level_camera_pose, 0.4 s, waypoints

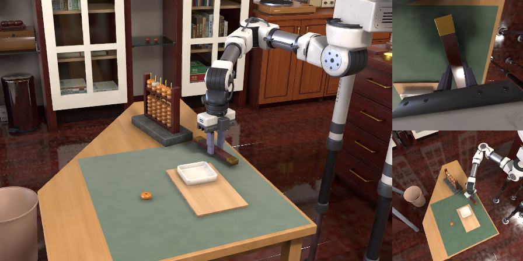R 77 607 1247, 1 100 1, 82 -1 58, 26. Base. Camera 631, 1 40 92, 100 -3 0
R519652562501600501582499558026 B500500500

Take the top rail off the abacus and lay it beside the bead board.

R519654562501600501582499557050
